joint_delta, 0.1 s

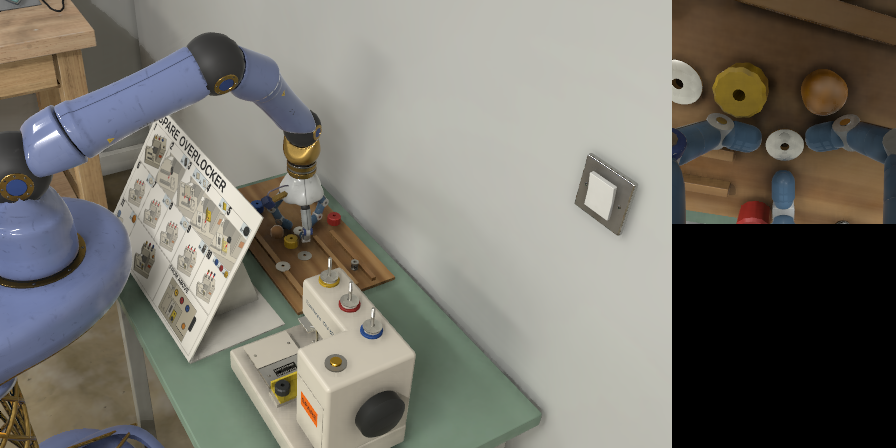R joints 21 64 24 81 -34 41 -44, 596 -50 12, 0 0 -100, 49 87 0, 37, tips 0 -27 133, 23 13 133, -23 13 133. Torso joints 571. Base. Camera -288 -1024 1037, 57 56 -61, 72 -69 4

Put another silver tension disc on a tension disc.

R499501498502499496502499t500500500i500500500m500500500
